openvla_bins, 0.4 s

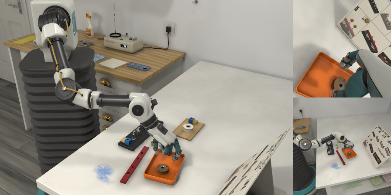R 75 221 1201, -1 88 47, 92 19 -34, 57, tips 15 11 124, 24 83 125, 6 83 125, -10 40 66, -21 39 60. Base. Camera 825, 1 -88 -47

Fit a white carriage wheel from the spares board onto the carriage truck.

153 101 173 128 137 133 151 128 128 128 128 128 128 128 128 128 128 128 128 128 128 128 128 128 128
